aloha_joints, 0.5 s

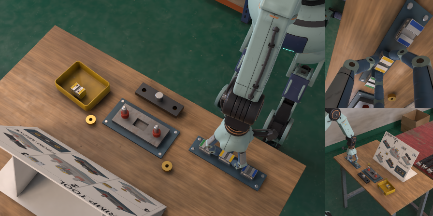R joints -5 41 107 -2 24 8, 454 47 33, 0 0 -100, 100 -3 0, 29, tips 0 -8 147, 26 15 147, -25 15 147. Torso joints 280. Base. Camera 996 180 1191, -42 -26 -87, -54 84 1
[-0.096, 0.716, 1.875, -0.026, 0.421, 0.144, 0.20, 0.000, -0.008, 0.147, 0.026, 0.015, 0.147, -0.025, 0.015, 0.147, 0.280, 0.000, 0.000, 0.000]

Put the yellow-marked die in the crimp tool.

[-0.097, 0.696, 1.882, -0.026, 0.434, 0.144, 0.08, 0.000, -0.003, 0.143, 0.017, 0.010, 0.144, -0.016, 0.010, 0.144, 0.280, 0.000, 0.000, 0.000]
